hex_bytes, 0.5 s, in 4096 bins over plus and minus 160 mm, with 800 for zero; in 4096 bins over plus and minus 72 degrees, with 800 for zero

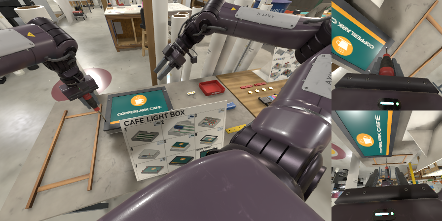R -32 276 439, -67 71 -23, 32 0 -95, 47. L -336 374 347, 0 100 0, -70 0 -71, 29. Base. Head -32 50. Camera 1462, 0 77 63, 100 0 0

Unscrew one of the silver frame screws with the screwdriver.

8017FC8028008008009398097FE77E7FF804809FF3800800800800800
